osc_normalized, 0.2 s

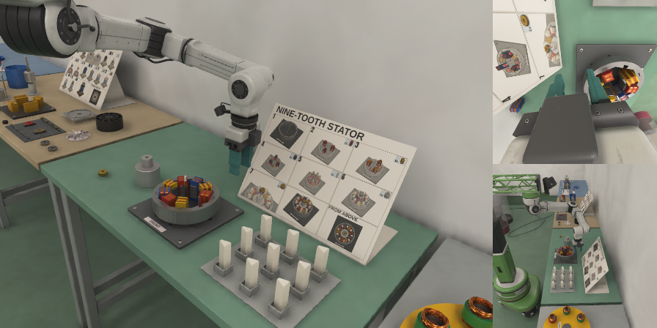R 703 -182 140, 1 5 -100, -99 -13 -2, 46. Base. Camera -1 -755 616, 70 55 -46, 64 -77 5

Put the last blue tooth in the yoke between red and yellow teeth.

[0.235, 0.243, -0.028, 0.033, -0.004, -0.119, 0.03, 0.000, 0.000, 0.000]
